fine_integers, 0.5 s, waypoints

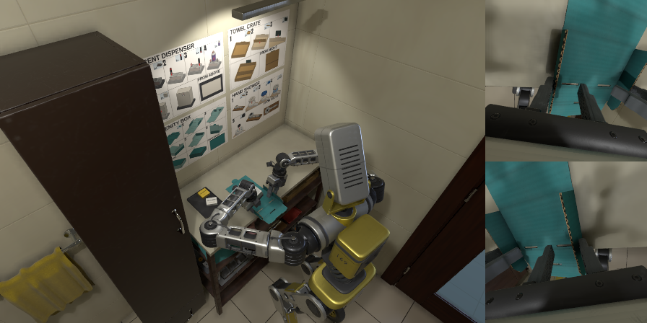R 435 -39 860, -4 30 -95, 11 -95 -30, 41. L 419 84 860, 3 -30 -95, 11 -95 30, 41. Base. Camera -257 662 2032, 58 -43 -69, -60 -80 0
43485,-3887,86038,-28331,-1655,386,4130,41920,8432,85965,28301,1626,227,4064,0,0,0

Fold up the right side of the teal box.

43939,-1779,85571,-27012,-1618,382,4038,42845,7285,85566,26986,1612,373,3978,-4,-4,-2
